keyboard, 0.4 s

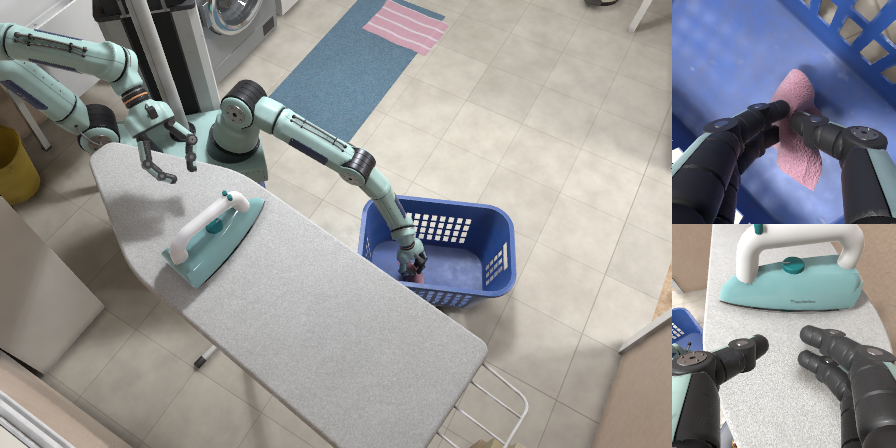R -372 1054 785, 47 64 -61, -79 1 -61, 33, tips 0 -28 176, 15 26 178, -15 27 178. L 329 1945 963, 29 95 -10, -76 16 -63, 2, tips 0 18 175, 15 -3 178, -15 -12 178. Camera 2030, 0 86 52, 100 -1 0

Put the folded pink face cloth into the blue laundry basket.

L> d18 f11 w27 x2
